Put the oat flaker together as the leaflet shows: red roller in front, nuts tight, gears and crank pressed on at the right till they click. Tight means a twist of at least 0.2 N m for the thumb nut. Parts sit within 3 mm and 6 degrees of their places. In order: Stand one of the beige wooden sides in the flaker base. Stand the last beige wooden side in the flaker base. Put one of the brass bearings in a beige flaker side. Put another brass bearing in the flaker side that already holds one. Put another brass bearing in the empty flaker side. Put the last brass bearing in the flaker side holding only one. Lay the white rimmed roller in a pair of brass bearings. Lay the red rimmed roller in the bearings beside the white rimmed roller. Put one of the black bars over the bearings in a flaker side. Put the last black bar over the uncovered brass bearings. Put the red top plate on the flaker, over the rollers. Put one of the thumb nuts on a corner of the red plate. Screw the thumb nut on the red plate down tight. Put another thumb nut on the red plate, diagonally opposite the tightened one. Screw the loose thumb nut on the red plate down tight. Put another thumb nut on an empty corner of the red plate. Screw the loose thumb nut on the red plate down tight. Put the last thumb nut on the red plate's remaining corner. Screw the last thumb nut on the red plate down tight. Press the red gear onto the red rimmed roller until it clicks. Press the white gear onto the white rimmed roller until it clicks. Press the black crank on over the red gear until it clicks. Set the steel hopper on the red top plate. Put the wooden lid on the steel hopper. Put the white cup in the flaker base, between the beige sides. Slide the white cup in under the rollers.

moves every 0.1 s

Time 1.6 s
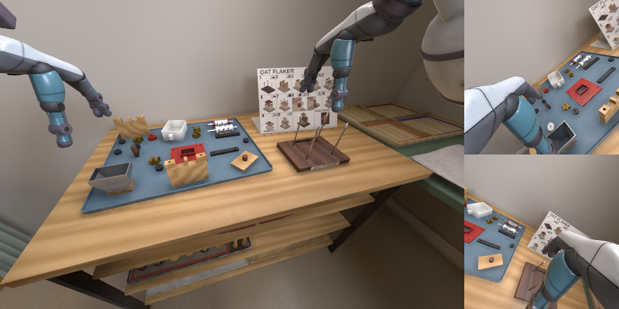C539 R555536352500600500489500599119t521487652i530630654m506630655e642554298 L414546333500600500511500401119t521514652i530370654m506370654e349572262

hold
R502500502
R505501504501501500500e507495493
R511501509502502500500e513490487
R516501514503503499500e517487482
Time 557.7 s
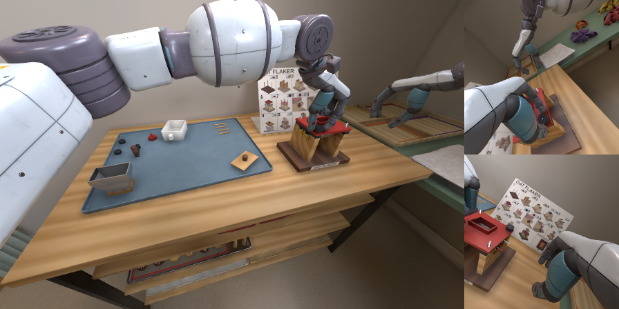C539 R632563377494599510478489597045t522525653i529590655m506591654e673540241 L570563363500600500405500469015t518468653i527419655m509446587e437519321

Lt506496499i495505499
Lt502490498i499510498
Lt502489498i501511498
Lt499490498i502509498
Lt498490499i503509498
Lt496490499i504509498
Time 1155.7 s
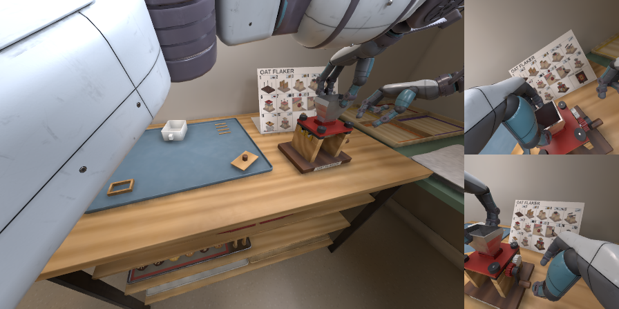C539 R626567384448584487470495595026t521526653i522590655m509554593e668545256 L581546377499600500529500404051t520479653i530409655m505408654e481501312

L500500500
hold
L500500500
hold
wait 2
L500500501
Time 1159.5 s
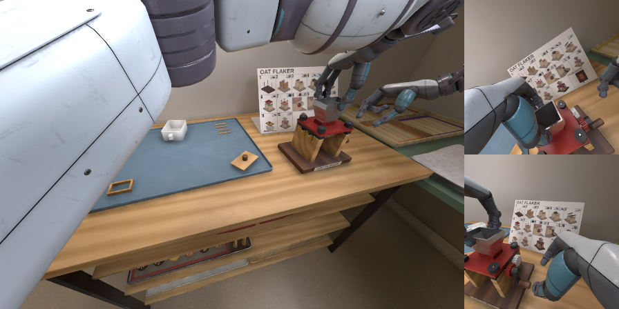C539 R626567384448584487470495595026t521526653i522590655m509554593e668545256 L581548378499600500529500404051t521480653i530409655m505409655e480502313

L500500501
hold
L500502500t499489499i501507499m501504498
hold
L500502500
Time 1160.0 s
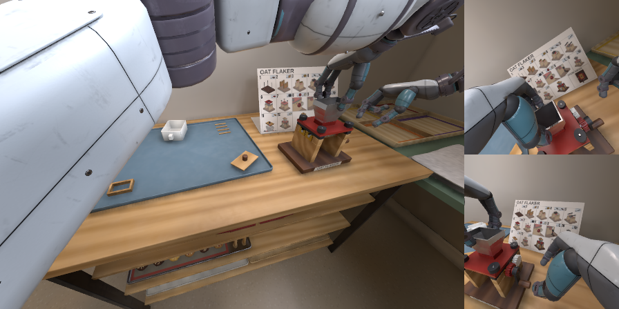C539 R626567384448584487470495595026t521526653i522590655m509554593e668545256 L581548378499600500529500404051t521480654i530410655m506409655e480503313

L500502501
L500500501
L502499501
L501500501
L499501501
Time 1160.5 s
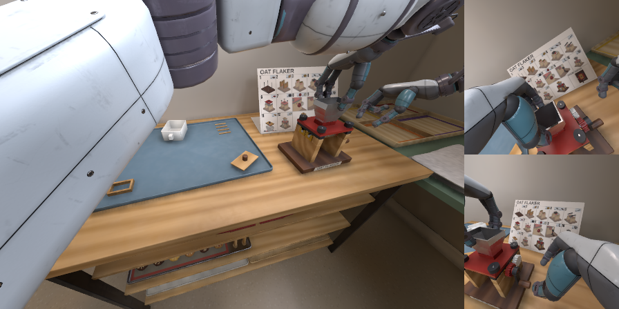C539 R626567384448584487470495595026t521526653i522590655m509554593e668545256 L581548378499600500529500404051t520481654i531410655m506409654e481503313

L499502500
hold
L500503501
L500502501
L501501500
L501500500
L500501500t501488498i499505498
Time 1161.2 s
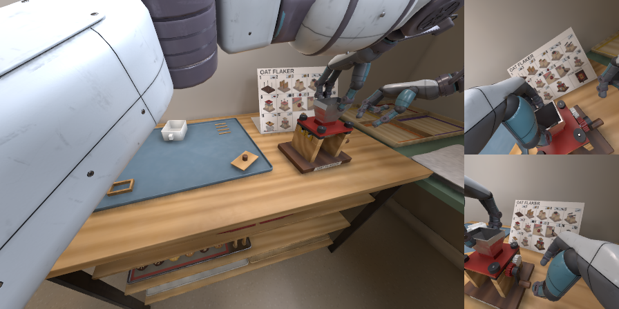C539 R626567384448584487470495595026t521526653i522590655m509554593e668545256 L581548378499600500529500404051t520481654i531410655m506409654e481503313

hold
L500502500
hold
L501500500
L499499499
L499500500
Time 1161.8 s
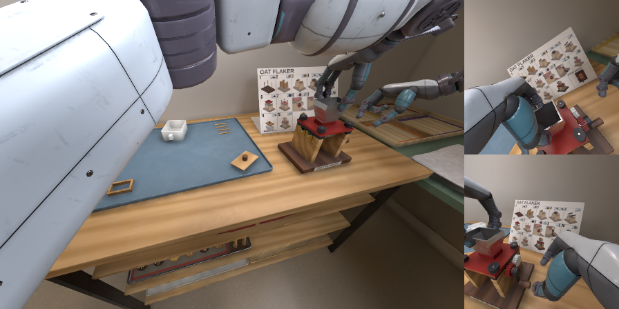C539 R626567384448584487470495595026t521526653i522590655m509554593e668545256 L581549377499600500529500404051t521480653i530409654m506409654e480503313

L499501500
hold
L500502500
L500502500
L499501500
L499500500
hold
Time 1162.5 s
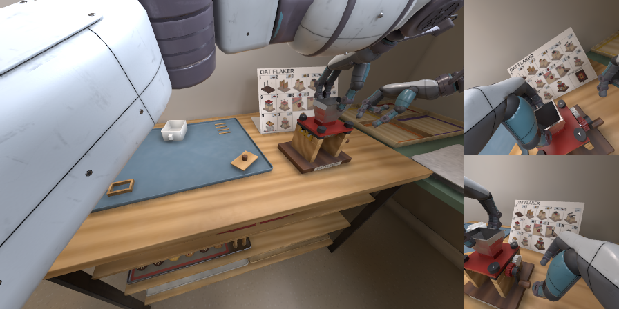C539 R626567384448584487470495595026t521526653i522590655m509554593e668545256 L581549377499600500529500404051t521480653i530409654m506409654e480503313

L500501500
hold
L500502500
hold
L499500501
hold
L500501501
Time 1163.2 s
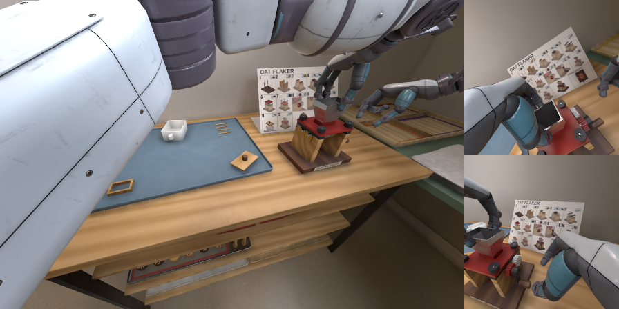C539 R626567384448584487470495595026t521526653i522590655m509554593e668545256 L581549377499600500529500404051t521480653i530409654m506409654e480503313

hold
L500502501
hold
L499501501
L499500502
L500500502
L501501501
hold
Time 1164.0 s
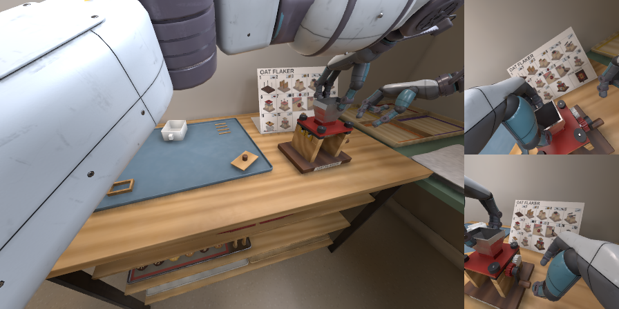C539 R626567384448584487470495595026t521526653i522590655m509554593e668545257 L581549378499600500529500404051t521480653i530409654m506409654e481503313

L500502501
hold
L500501502
L500500502
hold
L500501500
L500502500
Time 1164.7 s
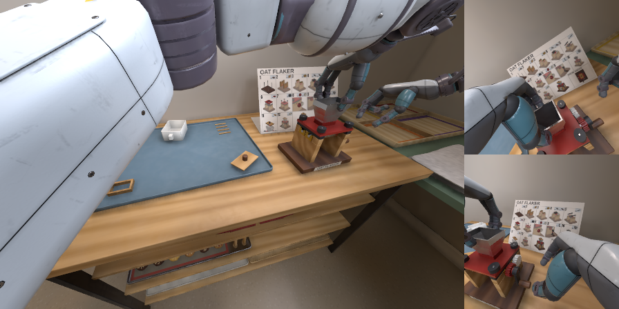C539 R626567384448584487470495595026t521526653i522590655m509554593e668545256 L581549378499600500529500404051t521480653i530409654m506409654e481504313

hold
hold
L502501502
L501500502
L501501501
L500501500
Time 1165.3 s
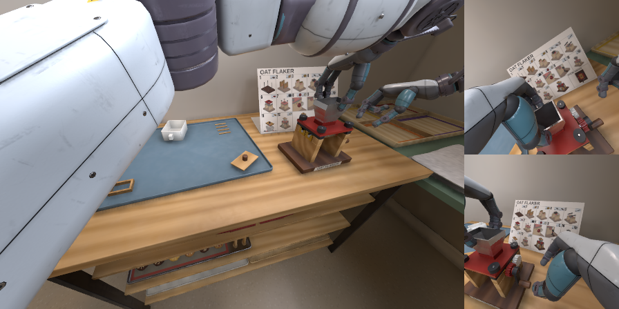C539 R626567384448584487470495595026t521526653i522590655m509554593e668545256 L581549378499600500529500404051t521480653i530409654m506409654e481504313

L500502500
hold
L500501501
L501499501
L501500501
L501501500
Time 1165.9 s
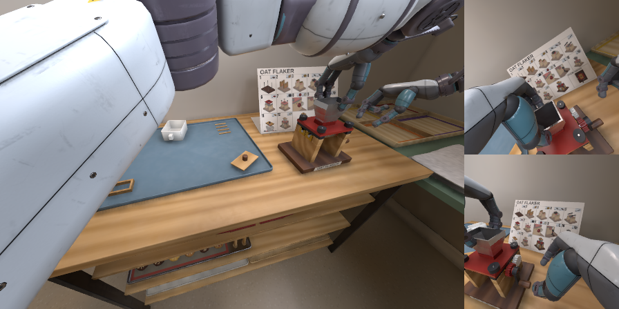C539 R626567384448584487470495595026t521526653i522590655m509554593e668545256 L582549378499600500529500404051t521480653i530409654m506409654e481504313

hold
L500502500
hold
L502501501
L501500500
L500501499
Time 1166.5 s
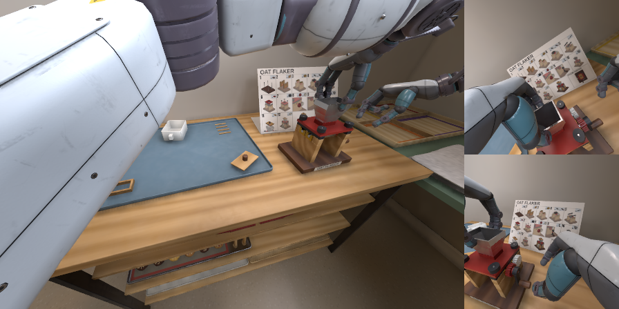C539 R626567384448584487470495595026t521526653i522590655m509554593e668545256 L582549378499600500529500404051t521480653i530409654m506409654e481504313

hold
hold
L501502500
hold
L501500499
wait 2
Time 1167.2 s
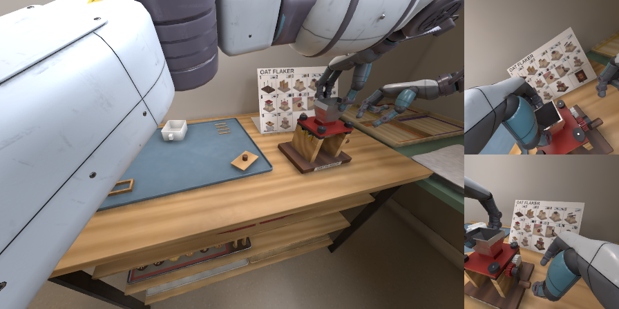C539 R626567384448584487470495595026t521526653i522590655m509554593e668545256 L582549377499600500529500404051t521480653i530409654m506409654e481504313

L500501500
L500502500
L500503500
L501502500
L500501499
hold
hold
L500501500
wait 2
L499500499
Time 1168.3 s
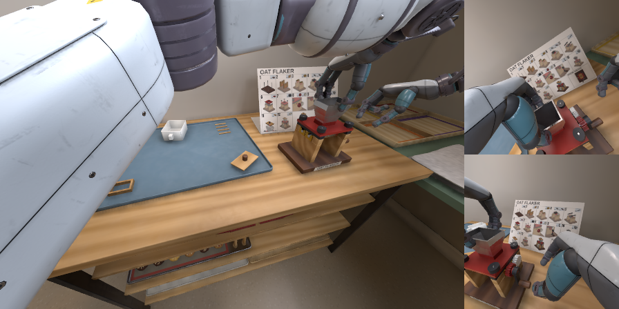C539 R626567384448584487470495595026t521526653i522590655m509554593e668545256 L581549377499600500529501404051t521480653i530409654m506409654e481504313

L499499499
L499499499
L498498499
L498498500
L499499500
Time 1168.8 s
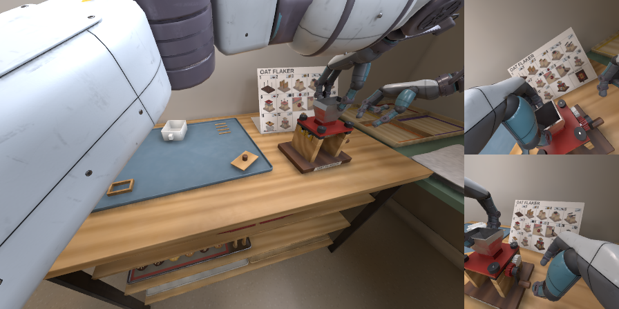C539 R626567384448584487470495595026t521526653i522590655m509554593e668545256 L581548377499600500529501404051t521480653i530409654m506409654e480504314

L500500500
L500501500
L500502500
L499502500
L500502500
hold
L499500501
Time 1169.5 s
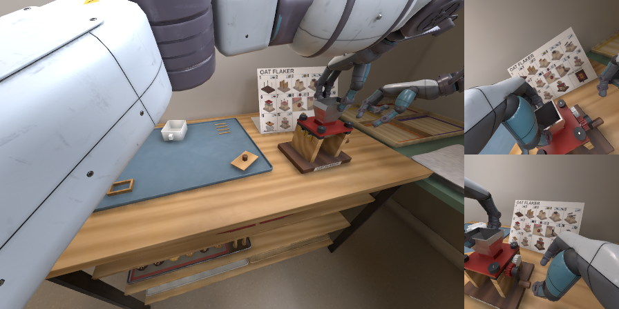C539 R626567384448584487470495595026t521526653i522590655m509554593e668545256 L581549377499600500529501404051t521480653i530409654m506409654e480504314

hold
hold
L500502500
hold
L500502500
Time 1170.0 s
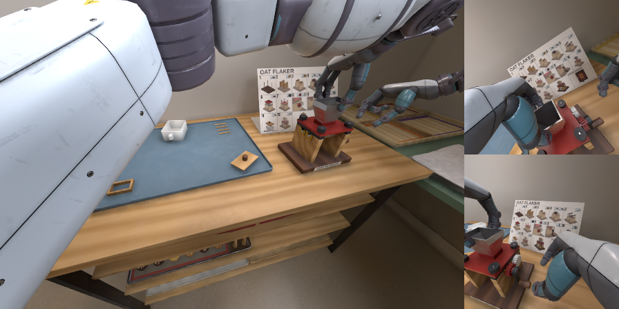C539 R626567384448584487470495595026t521526653i522590655m509554593e668545256 L581549377499600500529500404051t521480653i530409654m506409654e480504314

L499502501
L498500501
L499500501
L500501501
L501502500
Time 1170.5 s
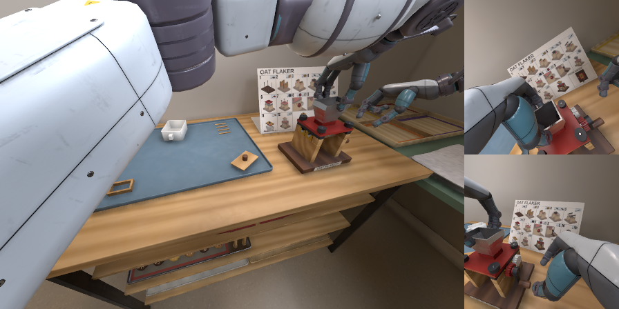C539 R626567384448584487470495595026t521526653i522590655m509554593e668545256 L581549377499600500529500404051t521480653i530409654m506409654e480504314

L500502500
hold
L499501502
L498500502
L499501501
L500501500
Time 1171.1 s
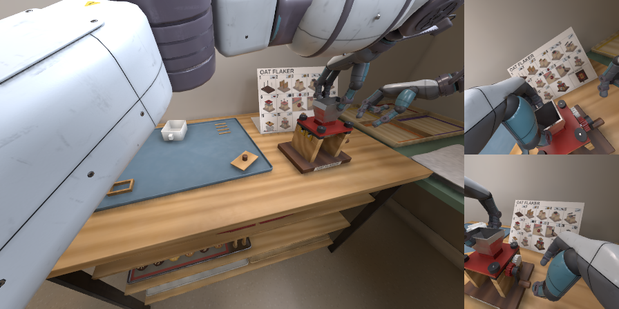C539 R626567384448584487470495595026t521526653i522590655m509554593e668545257 L581549378499600500529500404051t521480653i530409654m506409654e480504314

hold
L500502500
hold
L499500502
L500500502
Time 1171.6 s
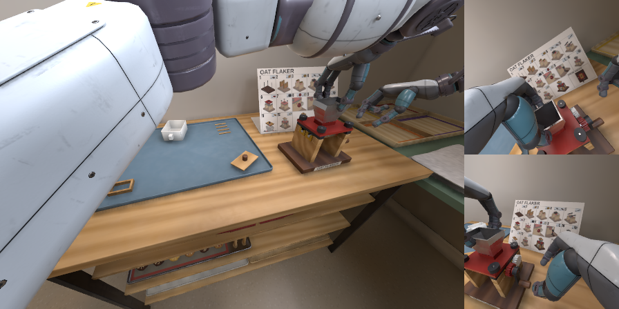C539 R626567384448584487470495595026t521526653i522590655m509554593e668545257 L581549378499600500529500404051t521480653i530409654m506409654e480504314

hold
hold
L500502500
hold
L500502501
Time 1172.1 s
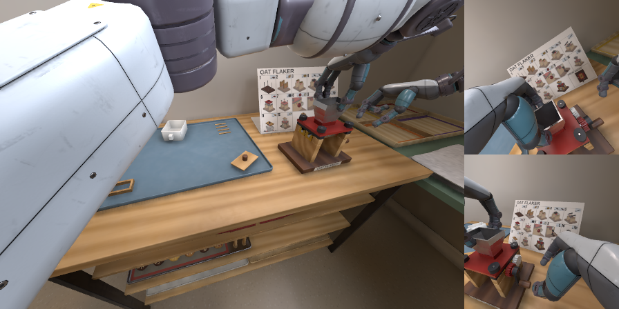C539 R626567384448584487470495595026t521526653i522590655m509554593e668545257 L581549378499600500529500404051t521480653i530409654m506409654e480505314

L499501502
L500500503
L501500502
L501501500
hold
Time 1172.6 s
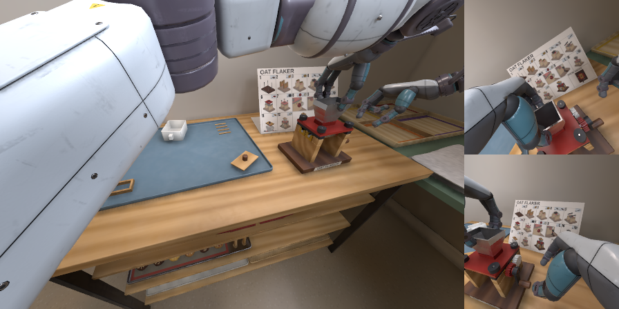C539 R626567384448584487470495595026t521526653i522590655m509554593e668545256 L581549378499600500529500404051t521480653i530409654m506409654e481505314

L500502501
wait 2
L501501502
hold
L501501500
hold
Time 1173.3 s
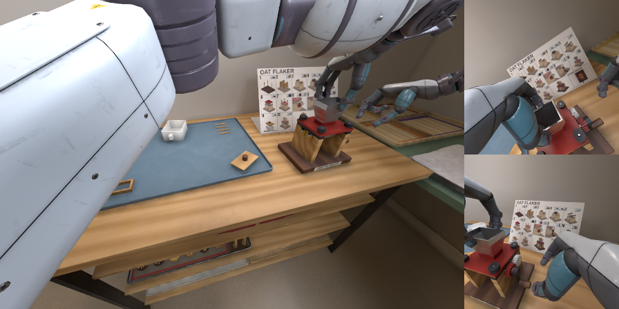C539 R626567384448584487470495595026t521526653i522590655m509554593e668545256 L581549378499600500529500404051t521480653i530409654m506409654e481505314

hold
L500501501
hold
L501500502
hold
L500501500
hold
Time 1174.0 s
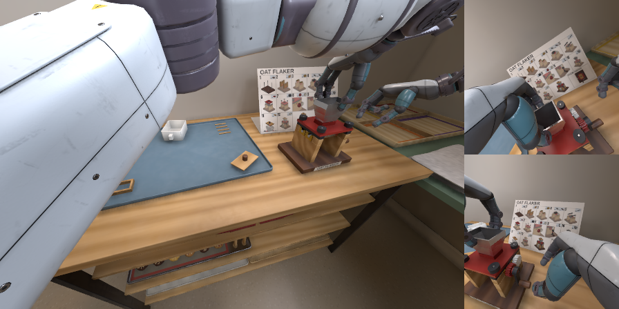C539 R626567384448584487470495595026t521526653i522590655m509554593e668545257 L581549378499600500529500404051t521480653i530409654m506409654e481505314

L500502500
hold
L501502501
L502501501
hold
L500501501
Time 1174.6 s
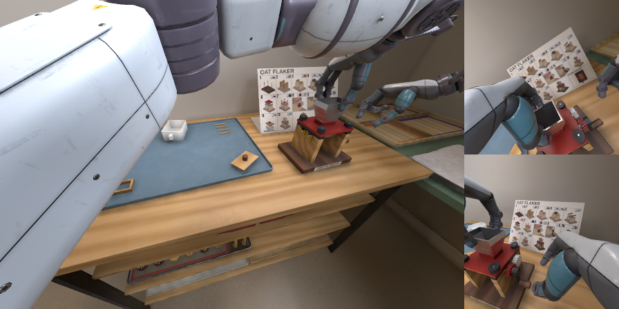C539 R626567384448584487470495595026t521526653i522590655m509554593e668545257 L582549378499600500529500404051t520480653i530409654m506409654e481505314

hold
hold
L500501500
hold
hold
Lt500491499i501505500m499503499
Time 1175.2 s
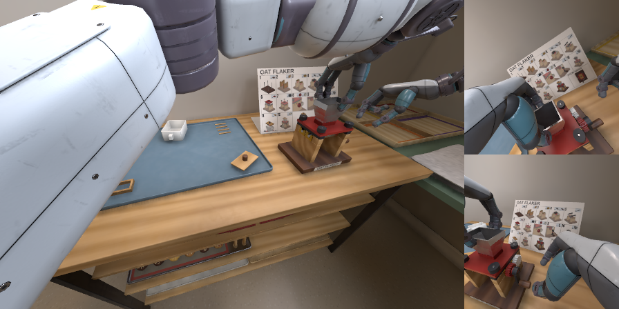C539 R626567384448584487470495595026t521526653i522590655m509554593e668545256 L581549378499600500529500404051t520480653i530409654m506409654e481505314

Lt500497500i500502500m500501500
Lt500501500i500499500m500499500
hold
Li500499500m500499500
L500501500t500501500i500499500m500499500
Lt500503500i500497500m500497500
Lt501506500i500492500m500491500
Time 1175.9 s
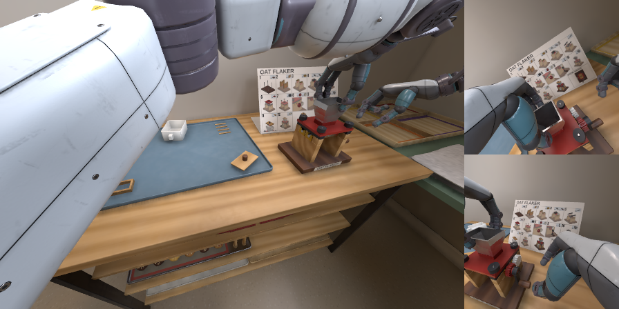C539 R626567384448584487470495595026t521526653i522590655m509554593e668545256 L581549378499600500529500404058t520484653i530406654m506406654e481505314

Lt501508500i500489500m500488500
Lt501508500i500489500m500489500
Lt500504500
Lt500501500
hold
Li500499500
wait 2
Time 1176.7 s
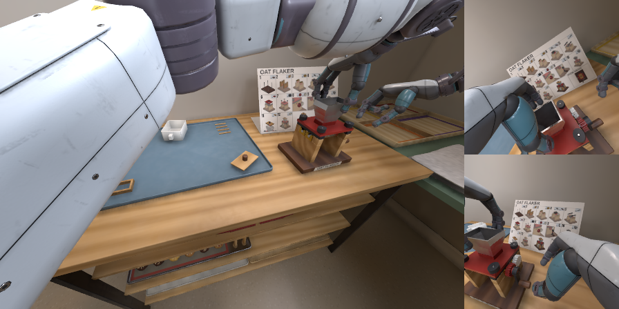C539 R626567384448584487470495595026t521526653i522590655m509554593e668545256 L581549378499600500529500404078t521491653i530393654m506393654e481505314

L500496500
L500492500
L501486500
L500481499
L496479498
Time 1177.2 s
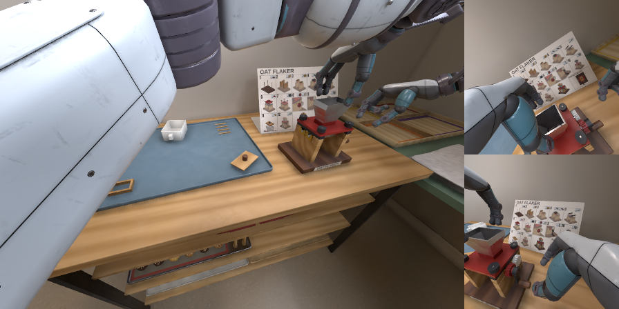C539 R626567384448584487470495595026t521526653i522590655m509554593e668545256 L581543377499600500529500404078t521491653i530393654m506393654e482503313

L490480497
L479483495e479487501
L471487492
L466491492e464480499
L467495493e464480497
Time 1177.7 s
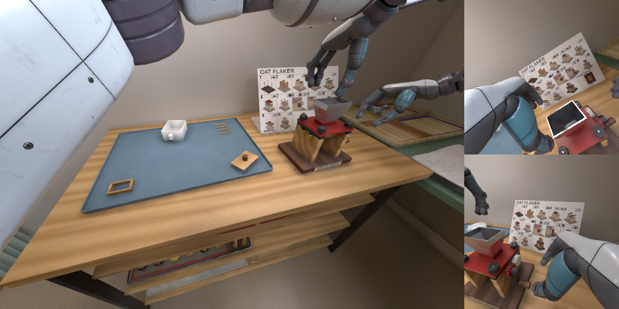C539 R626567384448584487470496595026t521526653i522590655m509554593e669544256 L569535374499600501529501404078t521491653i530393654m506393654e470495313

L467498494
L467501494
L466505494499500500500e464499502
L466505493
L467506492
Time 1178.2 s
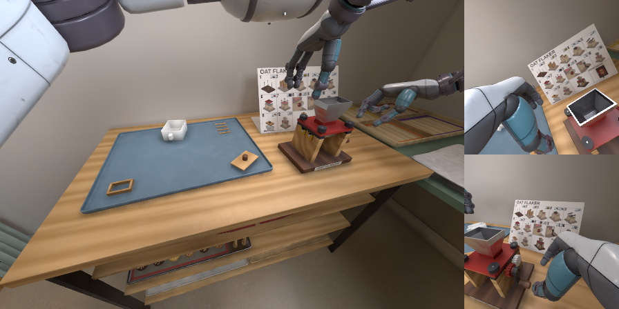C539 R626567384448584487470495595026t521526653i522590655m509554593e668544256 L551537370499600501529501404078t521491653i530393654m506393654e450492313

L468508492499500500500e465502500
L469510494
L470511496499500500500
L471512496
L472512497e471505497
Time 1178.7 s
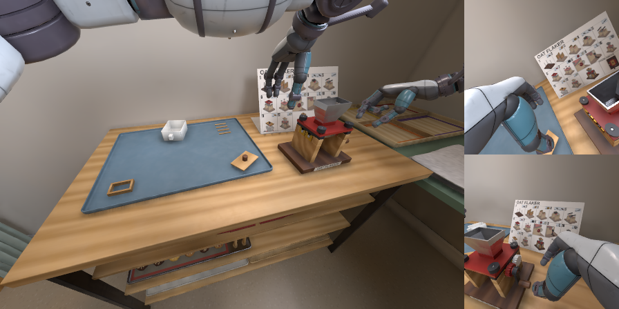C539 R626567384448584487470495595026t521526653i522590655m509554593e668545256 L535543367500600500528500404078t521491653i530393654m506393654e432496313

L474512496
L478512495
L481514496
L483517497
L483520499e482509499
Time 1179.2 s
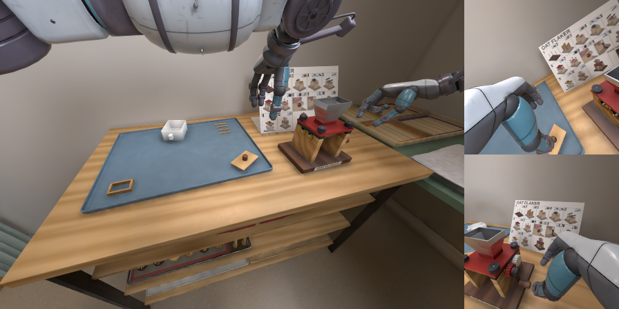C539 R626567384448584487470495595026t521526653i522590655m509554593e668545256 L524550365500600500528500404078t521491653i530393654m506393654e420499312

L483523499
L483526498
L484527497e483513499
L486529498
L488531497
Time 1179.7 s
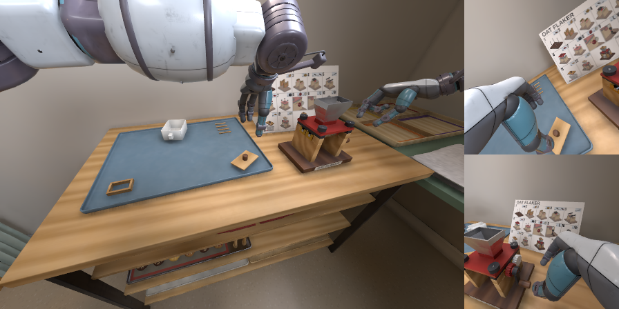C539 R626566384448584487470495595026t521526653i522590655m509554593e668544256 L516564364499600500528500404078t521491653i530393654m506393654e412505311

L490532497e489514501
L491532497
L493530497
L495526498
L496520499
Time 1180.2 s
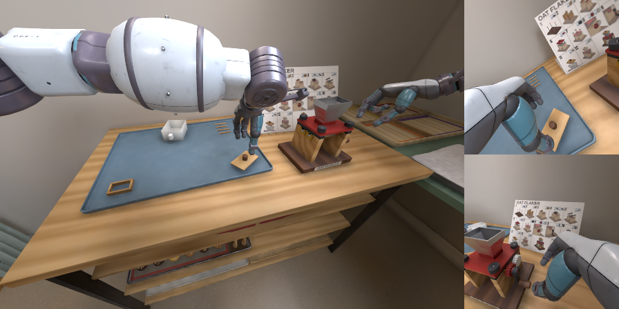C539 R626567384448584487470495595026t521526653i522590655m509554593e668544256 L512580363499600500528500404078t521491653i530393654m506393654e407514312

L497513500e497504500
L499507500
hold
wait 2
Li499499500m500501500
Lt500505501i498493501m500513497
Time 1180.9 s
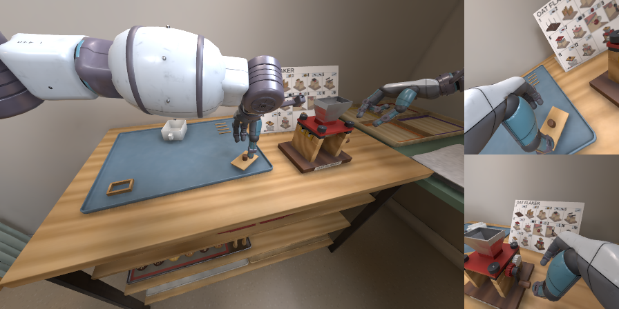C539 R626566384448584487470495595026t521526653i522590655m509554593e668544256 L511582363499600500528500404078t521491653i530393654m506393654e407515312

Lt500513501i495488501m501540475
Lt501518500i494482499m502548453
Lt501517498i494485498m502535450
hold
hold
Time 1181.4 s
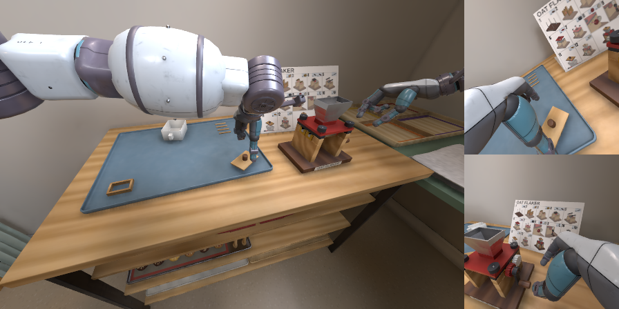C539 R626566384448584487470495595026t521526653i522590655m509554593e668544256 L511582363499600500528500404084t522512652i522372653m508445601e407515312

Lm501501493
Lm500500494
L500500501t500497501i500502501
L500501501t500498501
L500503501t500495502i500506502m500500498
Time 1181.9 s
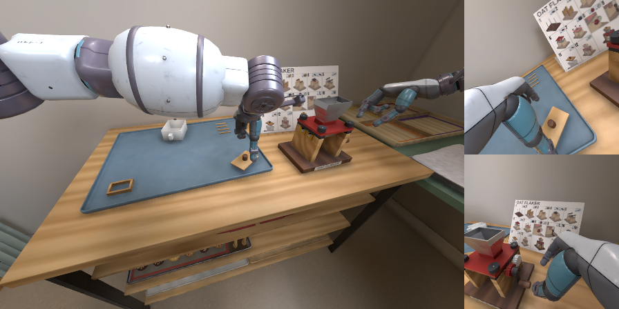C539 R626566384448584487470495595026t521526653i522590655m509554593e668544256 L511582363499600500528500404082t522512652i522374654m508446593e407515313

L500505501t500499500i500502500m501500500
L500506502t499496500i499504500m500500501
L501506502500500499500t499494501i499504500
L501506502t500490501i500506500
L500505502t500490500i500508500
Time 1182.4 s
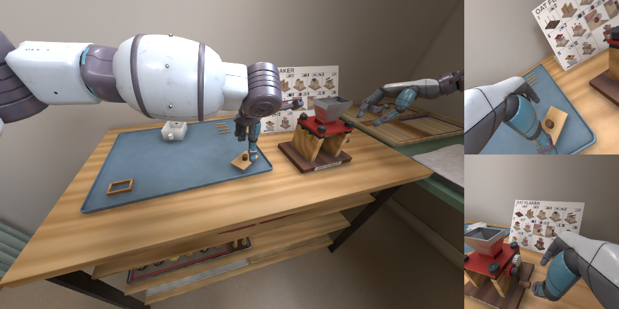C539 R626566384448584487470495595026t521526653i522590655m509554593e668544256 L512585364500600500528500404070t521504654i521382655m508446593e407517313

L500505501t500494499i500504500
L501505501t500496499i500504500
L501506501t500494500i500504500
L500507501t500491500i500505500
L499507501t500490500i500507500
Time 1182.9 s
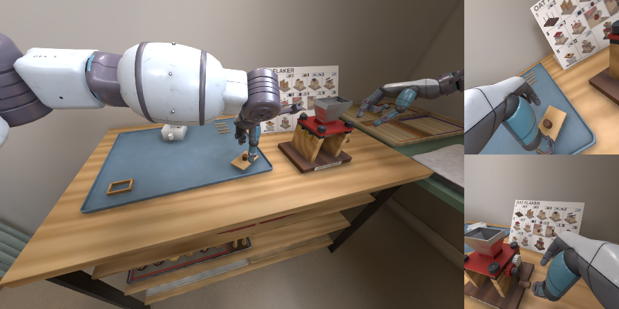C539 R626566384448584487470495595026t521526653i522590655m509554593e668544256 L512588364500600500528500404055t522493654i521390655m508446593e407519314

L500507500t500491500i500509500
L500506500t500491500i500510500
L501506500t500491500i500510500e501500501
Re500498500 L501506500t500499500i500503500m500500499
L500506500t500503500
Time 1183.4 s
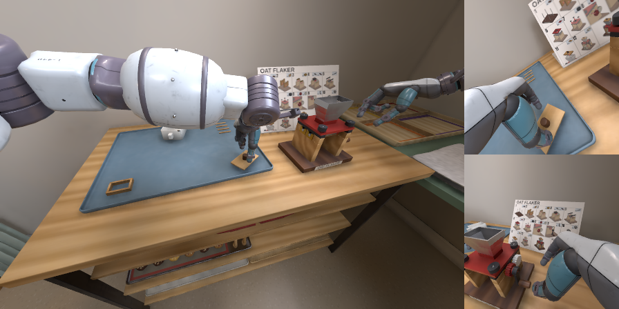C539 R626566384448584487470496595026t521526653i522590655m509554593e668544256 L512591364500600500529500404036t522481654i521403655m508446593e408520314

L500505500t500501500i500502500
L499508500t500495500i501507500
L500506501t500491500i501510500m500500501
L500505500t500489500i500505500
L500503500t500496500i500505500
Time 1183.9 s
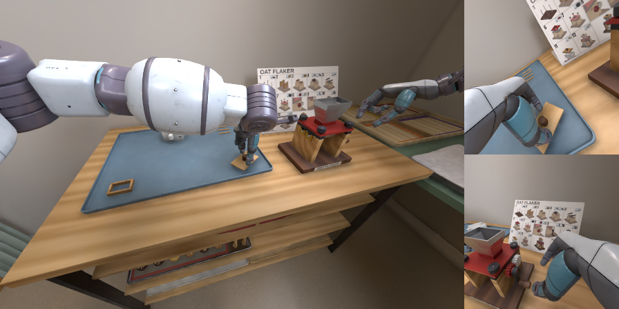C539 R626567384448584487470496595026t521526653i522590655m509554593e668544256 L512595365500600500528500404027t522475654i522410655m508446593e408522314

L500502500t500496500
Lt500499499i500504499m500499500
Lt500494499i501508499m500500497
Lt500491498i501511498m500501496
Lm500500496
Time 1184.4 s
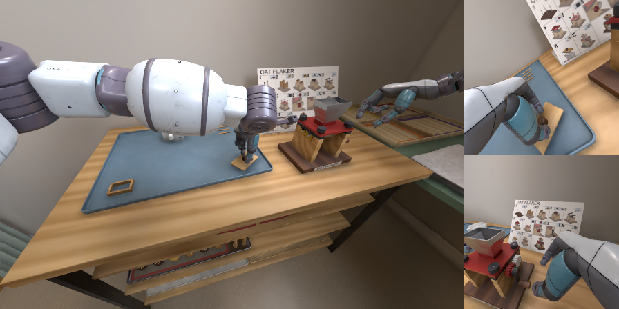C539 R626567384448584487470495595026t521526653i522590655m509554593e668544256 L512595365500600500528500404014t522467652i523419654m508447590e408522314

L500501499t501493499i501507499m501500496
L499500498m501500496
L498499498i500503500m500500496
L498499498t500498500m500500496
L498499499t499500500i500498500m500500496
